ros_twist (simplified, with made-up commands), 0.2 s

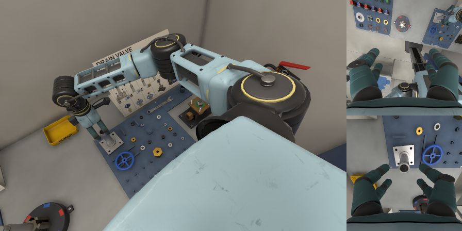R 510 -105 162, 0 0 -100, -98 21 0, 58, tips 19 -37 131, 19 37 131, -19 37 131, -19 -37 131. L 394 242 641, 0 0 -100, 0 -100 0, 100, tips 19 58 131, 19 -58 131, -19 -58 131, -19 58 131. Base. Head -52 58. Camera 97 -54 728, 32 -42 -85, -79 -61 0

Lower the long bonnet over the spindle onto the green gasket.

right_twist: {linear: {x: 0.001, y: 0.004, z: -0.005}, angular: {x: 0.00, y: 0.00, z: 0.00}}
right_gripper: {position: 0.059}
right_thumb: {thumb_x: 0.000, thumb_y: 0.000, thumb_z: 0.000}
right_index: {index_x: 0.000, index_y: 0.000, index_z: 0.000}
right_middle: {middle_x: 0.000, middle_y: 0.000, middle_z: 0.000}
right_ring: {ring_x: 0.000, ring_y: 0.000, ring_z: 0.000}
left_twist: {linear: {x: 0.000, y: 0.000, z: 0.000}, angular: {x: 0.00, y: 0.00, z: 0.00}}
left_gripper: {position: 0.100}
left_thumb: {thumb_x: 0.000, thumb_y: 0.000, thumb_z: 0.000}
left_index: {index_x: 0.000, index_y: 0.000, index_z: 0.000}
left_middle: {middle_x: 0.000, middle_y: 0.000, middle_z: 0.000}
left_ring: {ring_x: 0.000, ring_y: 0.000, ring_z: 0.000}
cmd_vel: {linear: {x: 0.000, y: 0.000}, angular: {z: 0.00}}
head: {pan: 0.00, tilt: 0.00}
